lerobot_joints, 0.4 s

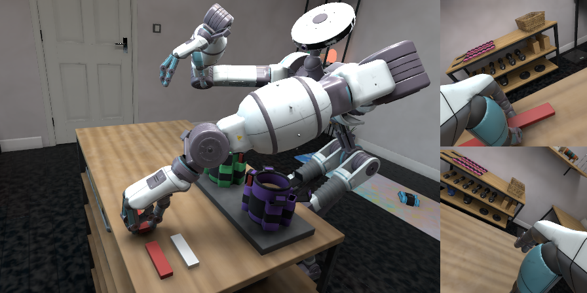R joints 118 21 -52 108 52 -115 64, 732 19 259, 0 0 -100, 100 0 0, 119, tips 21 -13 152, 30 130 154, 6 130 155. L joints -23 130 33 75 110 -28 30, 926 500 20, 3 -17 -98, -98 -20 0, 6, tips 22 -41 153, 23 -80 154, 9 -56 79. Torso joints 278. Camera 980 1054 463, -34 -86 -39, -94 33 10
{"right_j1.pos": 118.3, "right_j2.pos": 21.1, "right_j3.pos": -52.2, "right_j4.pos": 108.2, "right_j5.pos": 52.2, "right_j6.pos": -115.3, "right_j7.pos": 64.1, "right_grip.pos": 100, "right_thumb_x.pos": 21.3, "right_thumb_y.pos": -13.5, "right_thumb_z.pos": 151.9, "right_index_x.pos": 30.0, "right_index_y.pos": 129.6, "right_index_z.pos": 153.6, "right_middle_x.pos": 5.7, "right_middle_y.pos": 130.2, "right_middle_z.pos": 154.5, "left_j1.pos": -23.3, "left_j2.pos": 129.6, "left_j3.pos": 32.9, "left_j4.pos": 75.2, "left_j5.pos": 109.9, "left_j6.pos": -28.0, "left_j7.pos": 30.2, "left_grip.pos": 5, "left_thumb_x.pos": 22.2, "left_thumb_y.pos": -41.1, "left_thumb_z.pos": 152.7, "left_index_x.pos": 23.2, "left_index_y.pos": -79.5, "left_index_z.pos": 154.3, "left_middle_x.pos": 8.7, "left_middle_y.pos": -56.1, "left_middle_z.pos": 78.6, "t1.pos": 278.0}

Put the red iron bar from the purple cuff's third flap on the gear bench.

{"right_j1.pos": 118.3, "right_j2.pos": 21.1, "right_j3.pos": -52.2, "right_j4.pos": 108.2, "right_j5.pos": 52.2, "right_j6.pos": -115.3, "right_j7.pos": 64.1, "right_grip.pos": 100, "right_thumb_x.pos": 21.3, "right_thumb_y.pos": -13.4, "right_thumb_z.pos": 152.0, "right_index_x.pos": 30.0, "right_index_y.pos": 129.5, "right_index_z.pos": 153.6, "right_middle_x.pos": 5.7, "right_middle_y.pos": 130.2, "right_middle_z.pos": 154.5, "left_j1.pos": -23.4, "left_j2.pos": 129.7, "left_j3.pos": 32.8, "left_j4.pos": 75.2, "left_j5.pos": 109.8, "left_j6.pos": -27.9, "left_j7.pos": 30.4, "left_grip.pos": 7, "left_thumb_x.pos": 22.1, "left_thumb_y.pos": -40.0, "left_thumb_z.pos": 152.7, "left_index_x.pos": 23.2, "left_index_y.pos": -80.7, "left_index_z.pos": 154.4, "left_middle_x.pos": 8.7, "left_middle_y.pos": -56.3, "left_middle_z.pos": 78.6, "t1.pos": 278.1}
